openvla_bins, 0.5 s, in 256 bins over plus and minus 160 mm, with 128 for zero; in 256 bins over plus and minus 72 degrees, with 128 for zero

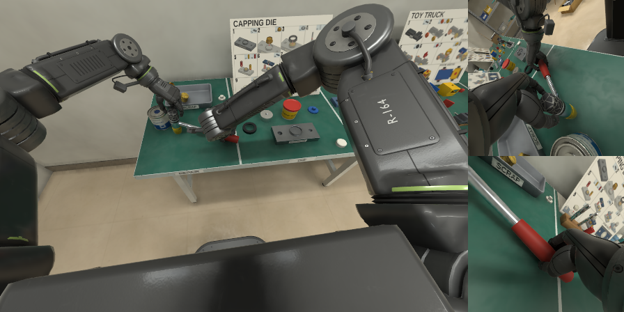R -39 -66 608, 0 54 84, 23 -82 53, 0, tips 13 32 103, 20 46 104, 5 44 104, -9 36 46, -18 35 42. L -217 -154 562, -11 49 86, -98 -20 -1, 27, tips 12 -12 104, 12 -67 105, 6 -37 62, -8 -34 56, -18 -33 50. Base. Camera 487, 0 -55 -84

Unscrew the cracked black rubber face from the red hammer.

128 128 128 128 128 128 2 128 128 128 128 128 128 128 128 128 128 128 128 128 128 128 127 128 127 128 128 128 48 129 121 127 128 137 127 128 128 128 128 128 128 128 128 127 128 128 128
